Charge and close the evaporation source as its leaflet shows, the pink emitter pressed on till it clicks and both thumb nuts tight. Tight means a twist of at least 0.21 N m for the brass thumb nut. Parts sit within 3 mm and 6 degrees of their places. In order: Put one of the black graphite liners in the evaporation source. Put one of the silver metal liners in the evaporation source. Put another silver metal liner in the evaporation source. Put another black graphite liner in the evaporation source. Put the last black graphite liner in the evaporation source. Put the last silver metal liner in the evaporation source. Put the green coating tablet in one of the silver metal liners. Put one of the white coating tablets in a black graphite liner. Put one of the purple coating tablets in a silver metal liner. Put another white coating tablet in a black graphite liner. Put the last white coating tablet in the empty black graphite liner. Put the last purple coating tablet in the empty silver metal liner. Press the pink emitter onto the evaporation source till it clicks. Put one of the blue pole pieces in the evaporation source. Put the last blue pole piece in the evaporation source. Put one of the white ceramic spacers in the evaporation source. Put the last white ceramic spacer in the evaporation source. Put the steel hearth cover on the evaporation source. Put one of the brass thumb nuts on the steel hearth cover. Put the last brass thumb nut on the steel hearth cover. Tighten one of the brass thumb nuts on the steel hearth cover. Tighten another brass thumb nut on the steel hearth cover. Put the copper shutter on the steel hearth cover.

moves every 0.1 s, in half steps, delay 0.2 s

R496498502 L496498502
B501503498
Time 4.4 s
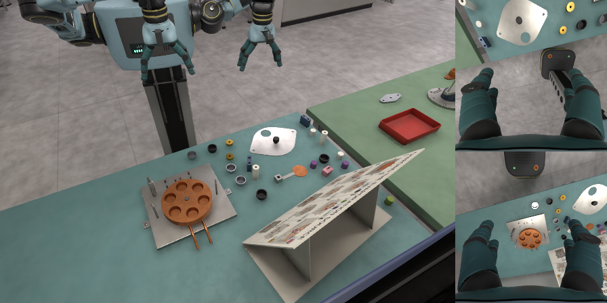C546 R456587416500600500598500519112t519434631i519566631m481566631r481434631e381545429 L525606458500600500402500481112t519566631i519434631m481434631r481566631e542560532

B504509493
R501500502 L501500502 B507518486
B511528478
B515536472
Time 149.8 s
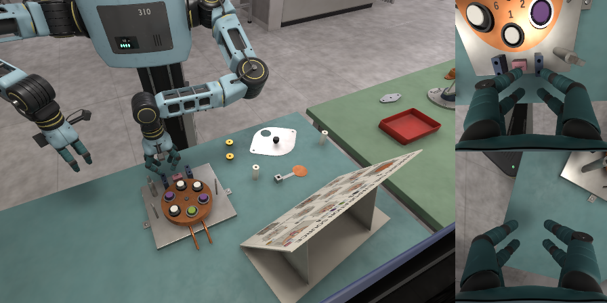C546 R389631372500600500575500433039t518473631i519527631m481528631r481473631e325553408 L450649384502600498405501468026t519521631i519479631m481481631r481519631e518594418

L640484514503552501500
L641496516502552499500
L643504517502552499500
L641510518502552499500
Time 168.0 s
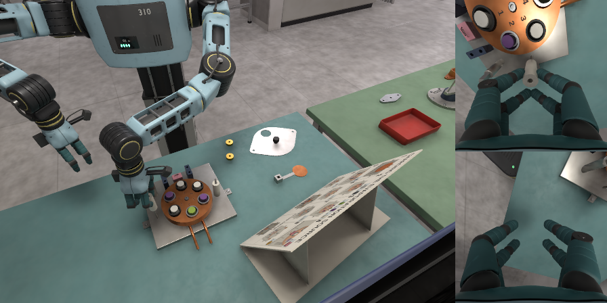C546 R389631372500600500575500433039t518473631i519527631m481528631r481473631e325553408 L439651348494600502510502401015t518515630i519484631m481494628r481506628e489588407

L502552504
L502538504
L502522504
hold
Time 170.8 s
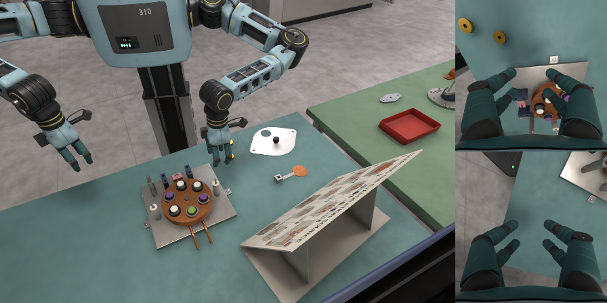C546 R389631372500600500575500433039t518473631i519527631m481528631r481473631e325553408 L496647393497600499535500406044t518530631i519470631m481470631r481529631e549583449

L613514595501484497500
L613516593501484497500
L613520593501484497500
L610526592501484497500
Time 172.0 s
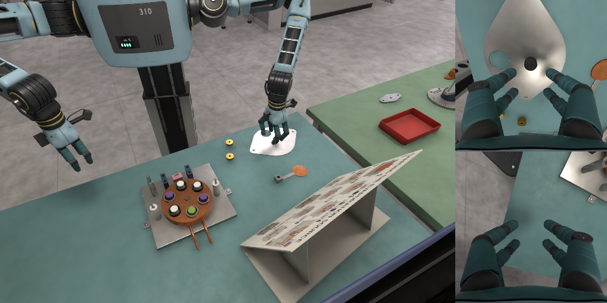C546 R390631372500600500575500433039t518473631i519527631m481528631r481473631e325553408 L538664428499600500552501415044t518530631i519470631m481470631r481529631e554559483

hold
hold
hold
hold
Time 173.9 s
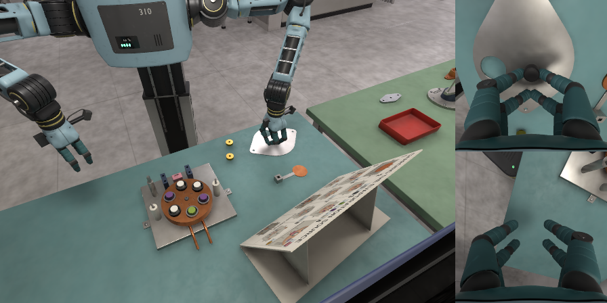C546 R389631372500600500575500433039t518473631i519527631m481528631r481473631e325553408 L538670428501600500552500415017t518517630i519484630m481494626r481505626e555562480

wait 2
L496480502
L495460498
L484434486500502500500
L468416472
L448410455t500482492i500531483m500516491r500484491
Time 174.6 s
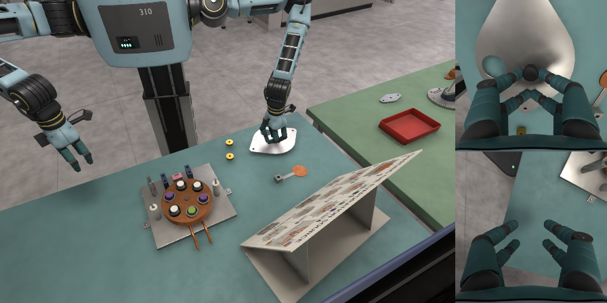C546 R390631372500600500575500433039t518473631i519527631m481528631r481473631e325553408 L538666427500600500552500415017t518516630i519482631m481494626r481505626e555560482

L432416438503504501500
L422430427
L414442420503504501500
L411454418503504501500
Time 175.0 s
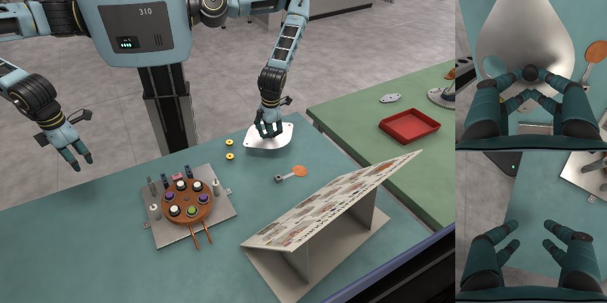C546 R389631372500600500575500433039t518473631i519527631m481528631r481473631e325553408 L528653418500600501551501414017t518516630i519482631m481494626r481505626e555562480

L407462415
L406468413501504502500e484576394
L404472412501504502500e473572386
L404476412e462564382
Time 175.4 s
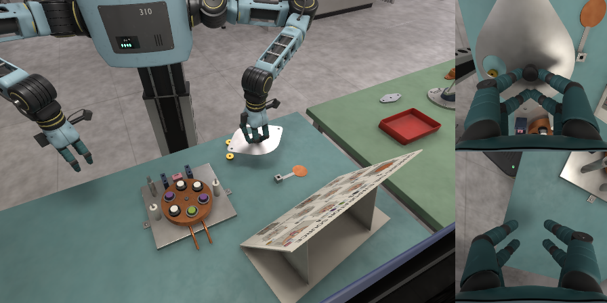C546 R390631372500600500575500433039t518473631i519527631m481528631r481473631e325553408 L512646402499600502549503413017t518516630i519482631m481494626r481505626e555574466

L404478412502504499500e453556381
L404480412500506500500
L404480414
L404480414501504502500
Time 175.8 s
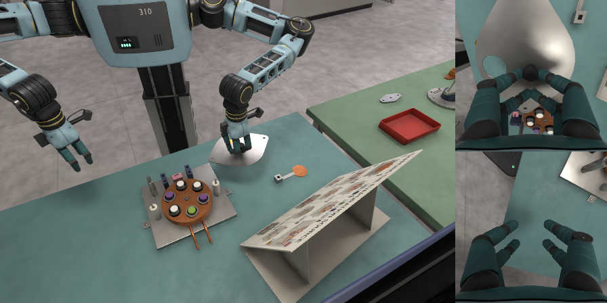C546 R390631372500600500575500433039t518473631i519527631m481528631r481473631e325553408 L497644388499600504547504412017t518516630i519482631m481494626r481505626e548584447

L404478414501504502500
L404480414
L406480413500504500500
L406484413500504500500
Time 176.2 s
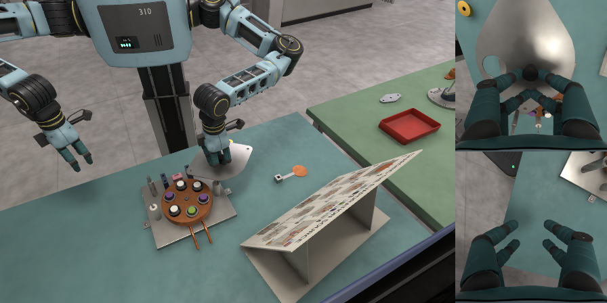C546 R389631372500600500575500433039t518473631i519527631m481528631r481473631e325553408 L484641375498600505545505411017t518516630i519482631m481494626r481505626e536588430

L407490415500504500500
L413500421500504500500
L424510431
L445522449498502501500
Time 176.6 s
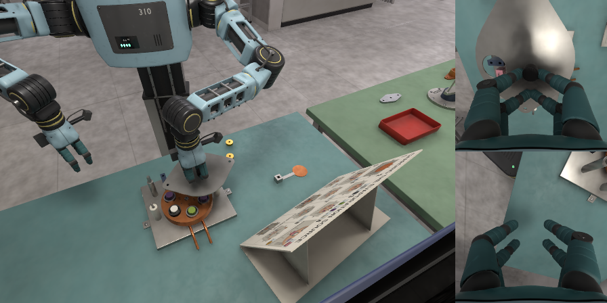C546 R389631372500600500575500433039t518473631i519527631m481528631r481473631e325553408 L469640361498600506543507410017t518516630i519482631m481494626r481505626e519588416

L466528468
L484522486
L495512496t500483493i500532482
hold
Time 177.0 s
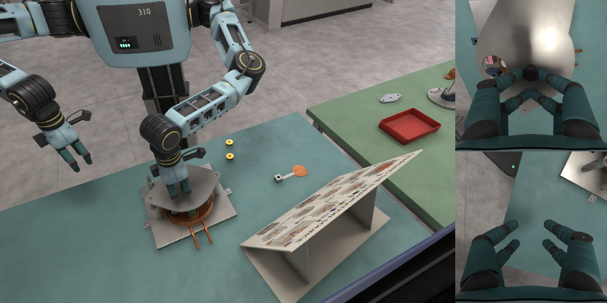C546 R389631372500600500575500433039t518473631i519527631m481528631r481473631e325553408 L461645353498600506542507410017t518516630i519482631m481494626r481505626e509588411

hold
hold
hold
hold
hold
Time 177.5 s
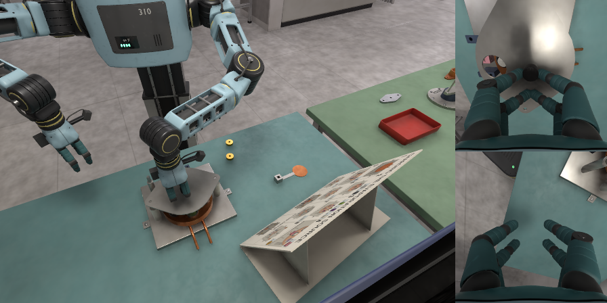C546 R389631372500600500575500433039t518473631i519527631m481528631r481473631e325553408 L461645353498600506542506410017t518516630i519483631m481494626r481505626e509589412

hold
L503496505
L503496505502500499500
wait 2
L501494502
hold
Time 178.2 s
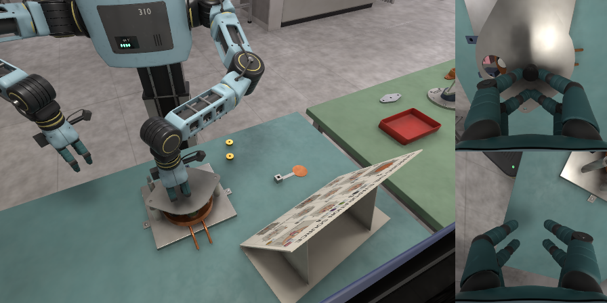C546 R389631372500600500575500433039t518473631i519527631m481528631r481473631e325553408 L462645353498600506542507410017t518516630i519483631m481494626r481505626e509589412

L499496503499500498500
hold
L499500503498498496500
L499504503
L502506504
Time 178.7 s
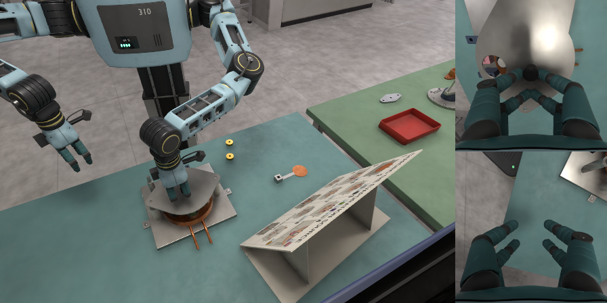C546 R389631372500600500575500433039t518473631i519527631m481528631r481473631e325553408 L461645353498600506542506410017t518516630i519483631m481494626r481505626e509589411

L502508504500500500500
L502508504
L500510504
L500510504
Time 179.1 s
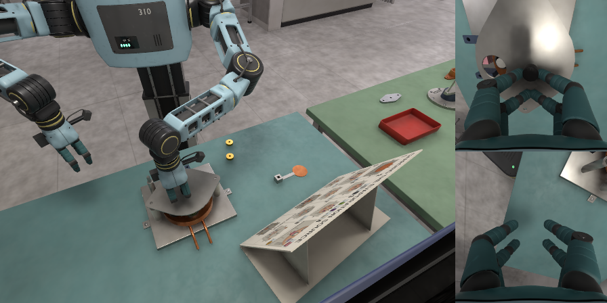C546 R389631372500600500575500433039t518473631i519527631m481528631r481473631e325553408 L462647353499600505543505410017t518516630i519483631m481494626r481505626e509589412

L500508504
L501508502
L501508502
L501508502
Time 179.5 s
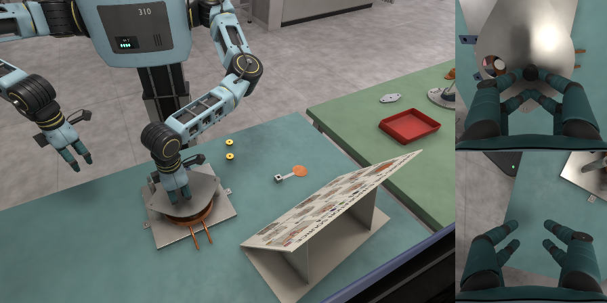C546 R389631372500600500575500433039t518473631i519527631m481528631r481473631e325553408 L461649353499600505543505410017t518516630i519483631m481494626r481505626e508590412

L500508504
L500506504
Li499532481
hold
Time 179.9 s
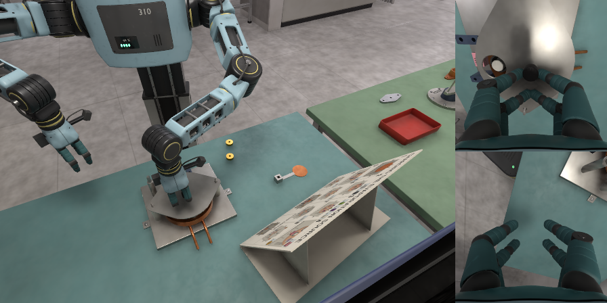C546 R389631372500600500575500433039t518473631i519527631m481528631r481473631e325553408 L461652353499600505543505410017t518516630i519483631m481494626r481505626e508591412

L502498504
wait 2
L502500504t500491497i499517493m500508496r500492496
Lt501500500i500500501m500499500r500499500
L502498504t500502500i500498500m500498500r500502500
L502494504t500504500i500496500m500496500r500504500
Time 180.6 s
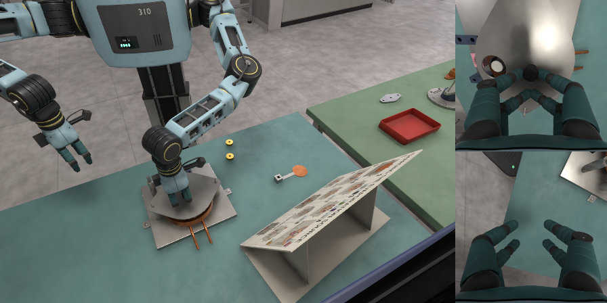C546 R389631372500600500575500433039t518473631i519527631m481528631r481473631e325553408 L461652353499600505543505410018t518517630i519482631m481494627r481505626e508591412

L503472505t500510500i500490499m500487502r500514502
L505446511t500515500i500487499m500482503r500520503
L516434541498498501500t500509500i500491500m500483503r500518503
L531438574m500488502r500513502
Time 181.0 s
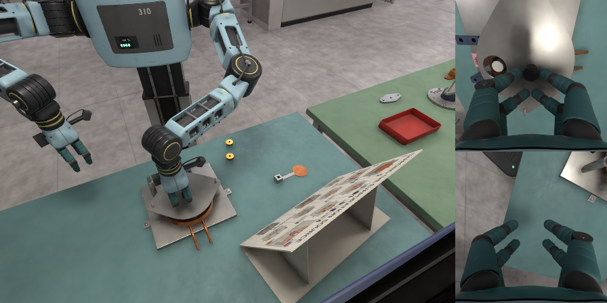C546 R389631372500600500575500433039t518473631i519527631m481528631r481473631e325553408 L462648354499600505543505410038t518527630i519473631m481482629r481517628e509590412

L545464605498498501500t500500501m500493502r500507502
L555490620499496498500m500496501r500504501
L556516628499496498500
L557532630502494499500
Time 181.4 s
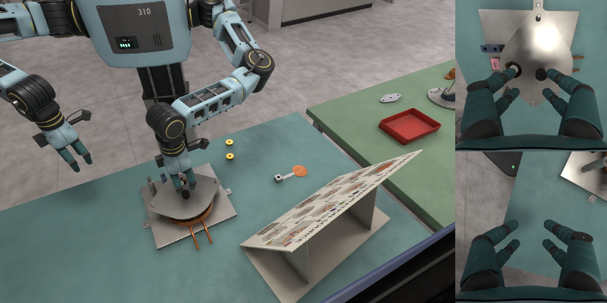C546 R389631372500600500575500433039t518473631i519527631m481528631r481473631e325553408 L466641365499600503544503410046t518531631i519469631m481471631r481529631e523590419

L556540631502496499500m500499500r500501500
L555544629502496499500
L553546630500496500500
L553548630500494500500
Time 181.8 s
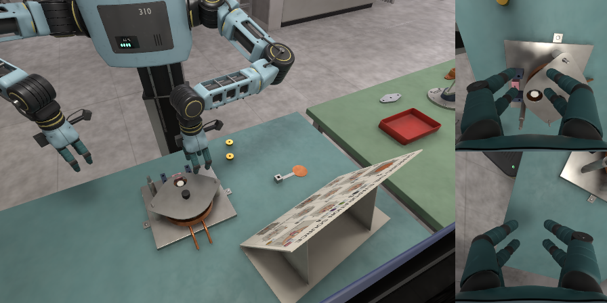C546 R389631372500600500575500433039t518473631i519527631m481528631r481473631e325553408 L476647388500600502547502412046t518531631i519469631m481470631r481530631e537591433

L553548630500494500500
L553550630500494500500
L553552626
L549554619499496498500
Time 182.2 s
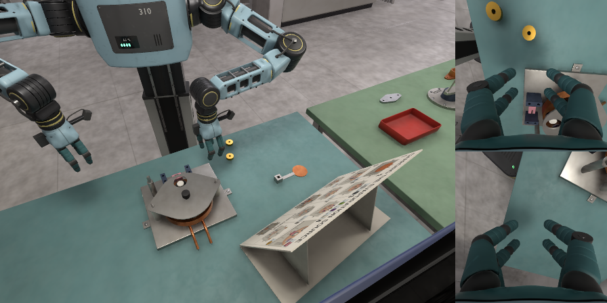C546 R389631372500600500575500433039t518473631i519527631m481528631r481473631e325553408 L484654405500600501549501413046t518531631i519469631m481469631r481531631e548588450

L538556597
L528554573
L516538544
hold
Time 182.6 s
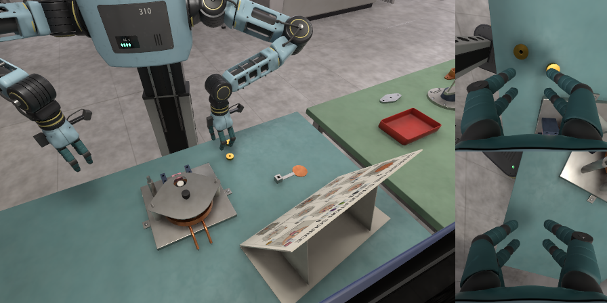C546 R389631373500600500575500433039t518473631i519527631m481528631r481473631e325553408 L492663423500600500551500414046t518531631i519469631m481469631r481531631e552583463

L502508508
hold
hold
hold
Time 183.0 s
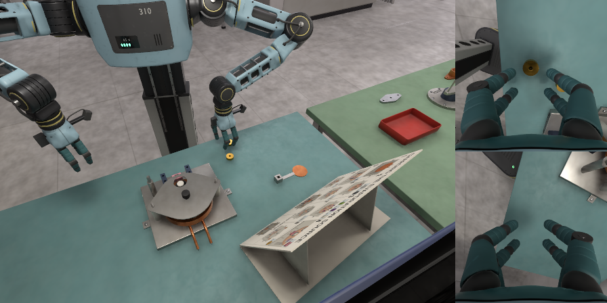C546 R389631372500600500575500433039t518473631i519527631m481528631r481473631e325553408 L493667427500600500551500414046t518531631i519469631m481469631r481531631e553583465

hold
hold
L498500501
L497500499
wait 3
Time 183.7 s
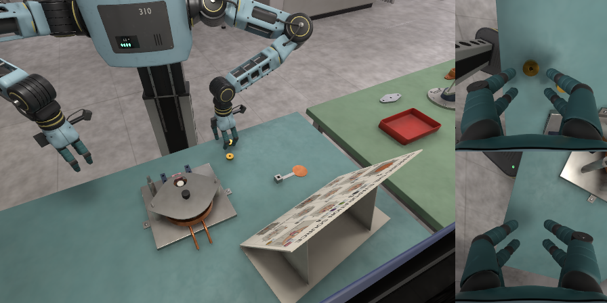C546 R389631372500600500575500433039t518473631i519527631m481528631r481473631e325553408 L493667426500600500551500414046t518531631i519469631m481469631r481531631e553583464

L500516504500498500500t500494500i500506500m500506500r500494500
L501530506t500488500i500512500m500512500r500488500
L501530506t500488500i500512500m500512500r500488500
Li500511500m500511500r500489500
Lt500497499i500505499m500505499r500496499
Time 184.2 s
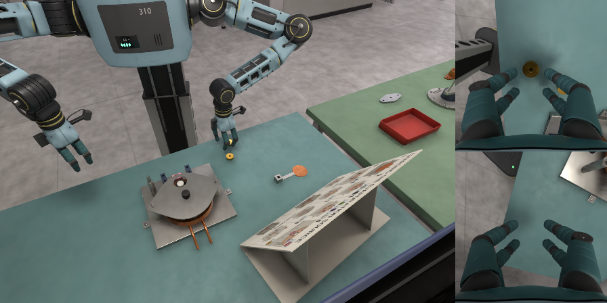C546 R389631372500600500575500433039t518473631i519527631m481528631r481473631e325553408 L493670427500600500552500414027t518521631i519478631m481479631r481522631e552585464

Lt500493497i500511496m500509496r500491496
Lt500488495i500518493m500514493r500486494
Lt500487495i500517493m500513494r500487494
Lt500486495i500519492m500510496r500490496
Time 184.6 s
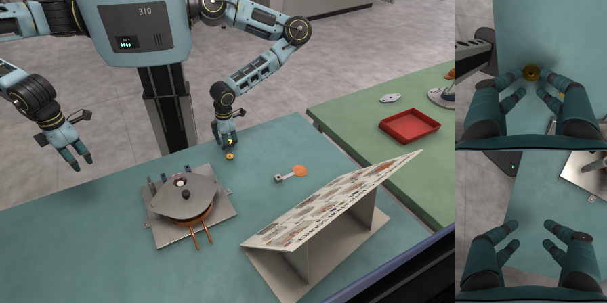C546 R389631372500600500575500433039t518473631i519527631m481528631r481473631e325553408 L493671427500600500552500414023t518520631i519480631m481487629r481514629e552585464

hold
Lt500487496
Lr500495498
L497488499
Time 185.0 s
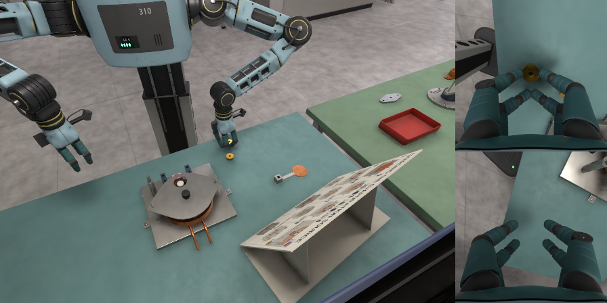C546 R389631372500600500575500433039t518473631i519527631m481528631r481473631e325553408 L493671427500600500552500414022t518519630i519481631m481494626r481506626e552585464

L495466494498502501500
L481444476498506501500
L462430448500512500500
L442430422500518500500e473530420
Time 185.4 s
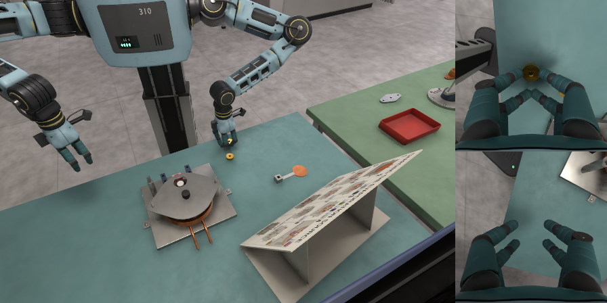C546 R389631372500600500575500433039t518473631i519527631m481528631r481473631e325553408 L492667426500600500551500414022t518519630i519480631m481494626r481507626e552584464

L429438401500524500500
L422450392500526500500
L418458387500526500500
L415464386500526500500
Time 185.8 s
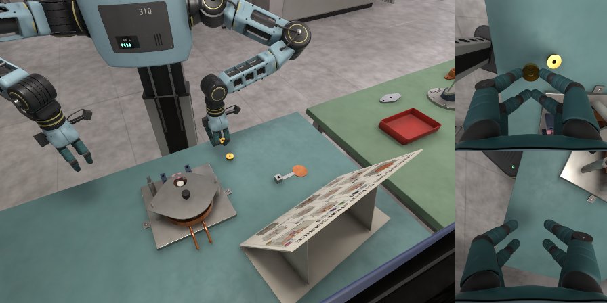C546 R389631372500600500575500433039t518473631i519527631m481528631r481473631e325553408 L484658414500600500542500409022t518518630i519480631m481494626r481507626e547590450

L414466384498528501500
L414468384498528501500
L414468384498528501500
L414470384497526499500
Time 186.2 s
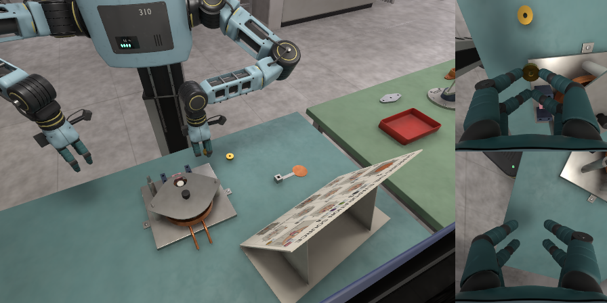C546 R389631372500600500575500433039t518473631i519527631m481528631r481473631e325553408 L471652394500600501528501404022t518518630i519480631m481494626r481507626e534595432

L416470384497526499500
L417470385497526499500
L417470385498526501500
L419472386496526502500
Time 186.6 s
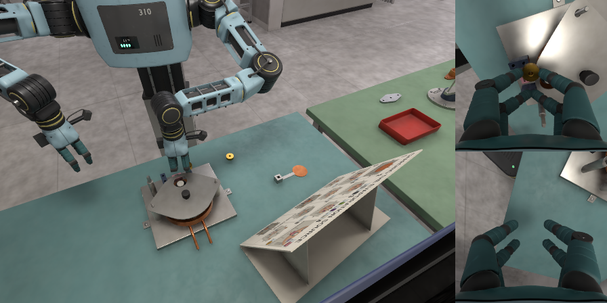C546 R389631372500600500575500433039t518473631i519527631m481528631r481473631e325553408 L457648375501600501513501401022t518518630i519480631m481494626r481507626e517593417

L421478390496526502500
L433492404496522500500
L448508425496516500500
L468516451
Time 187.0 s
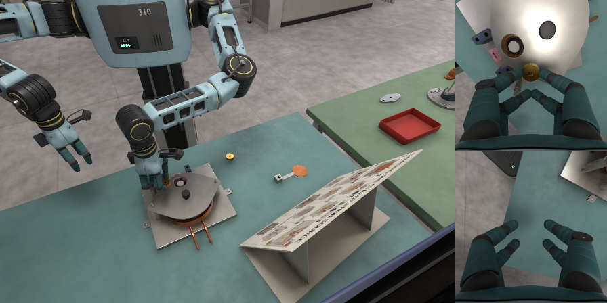C546 R389631372500600500575500433039t518473631i519527631m481528631r481473631e325553408 L442644355500600502497502400022t518518630i519480631m481494626r481507626e496588408

hold
L497508490496502500500
hold
hold
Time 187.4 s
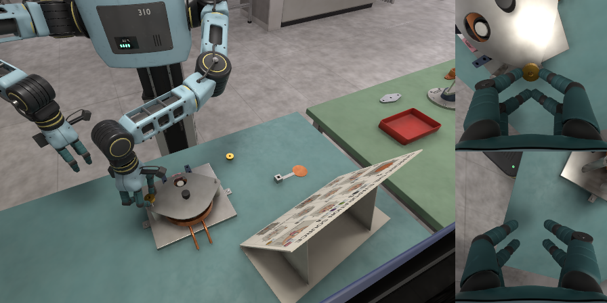C546 R389631372500600500575500433039t518473631i519527631m481528631r481473631e325553408 L438646348500600501493501400022t518518630i519480631m481494626r481507626e487586406

hold
hold
L502502504
L505506504498500501500
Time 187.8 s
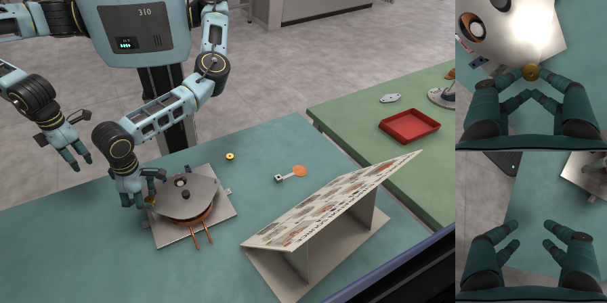C546 R389631372500600500575500433039t518473631i519527631m481528631r481473631e325553408 L438646348500600500493500400022t518518630i519480631m481494626r481507626e487586407

L505510504
L504512503
L502512504
L502512504
